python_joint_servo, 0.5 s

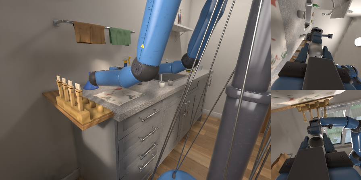R joints 0 9 72 90 -91 81, 478 4 1051, -1 100 0, -100 -1 0, 48. L joints 3 8 73 90 -92 -9, 476 12 1053, 1 -100 0, 0 0 100, 50. Torso joints 829. Base. Camera -110 573 1199, 64 -70 -31, -74 -68 1
right.servo_j([0.007, 0.154, 1.255, 1.566, -1.586, 1.410])
right.gripper.move(0.048)
left.servo_j([0.049, 0.136, 1.281, 1.565, -1.610, -0.152])
left.gripper.move(0.050)
torso.move(0.829)
base.move(0.000, 0.000, 0.000)

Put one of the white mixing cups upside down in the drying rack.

right.gripper.move(0.044)
left.servo_j([0.049, 0.137, 1.278, 1.565, -1.610, -0.153])
left.gripper.move(0.041)
